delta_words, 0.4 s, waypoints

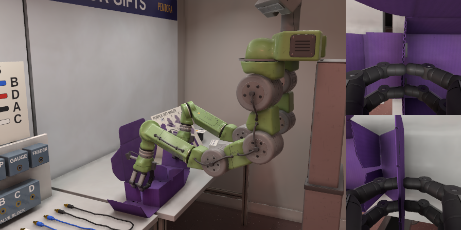R 31 544 1574, -18 97 -17, 41 24 88, 0, tips 19 -8 131, 18 6 131, -18 7 129, -18 -8 130. L -132 567 1292, -17 98 7, 44 1 90, 0, tips 18 9 129, 18 -4 127, -18 -5 126, -18 7 131. Base. Camera 635, 0 20 98, 100 0 0

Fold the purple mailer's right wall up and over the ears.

R left 39 up 32 near 57 tipaway 23 cw 3 tipright 7 open 1t500510493i500486490m500485491r500516490 L right 3 down 13 near 2 tipright 1 open 1t500498500i500499503m500502503r500494497 B500500500
